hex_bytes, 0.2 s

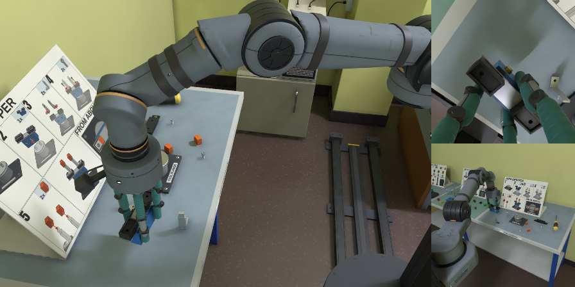R -150 650 494, -2 100 0, -95 -2 30, 53. Base. Camera 733, 0 67 75, 100 1 0

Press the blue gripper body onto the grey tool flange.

6A787A7878127F137CB41800800800
